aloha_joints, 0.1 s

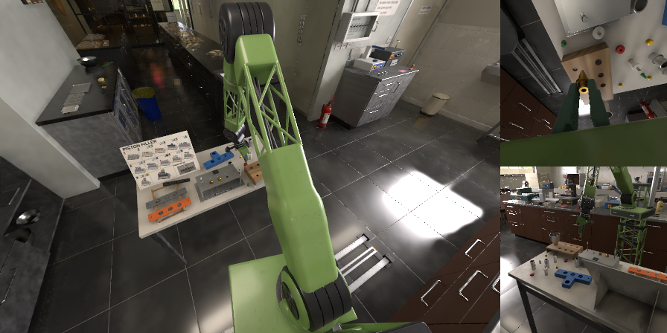R joints -9 44 117 -41 23 -58, 775 56 211, 7 -25 -97, 96 28 0, 16. Torso joints 816. Base. Camera 19 179 938, 68 -13 -72, -19 -98 0
[-0.166, 0.763, 2.039, -0.724, 0.402, -1.007, 0.16, 0.816, 0.000, 0.000, 0.000]

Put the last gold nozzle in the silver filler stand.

[-0.237, 0.761, 2.023, -0.666, 0.430, -0.996, 0.07, 0.816, 0.000, 0.000, 0.000]
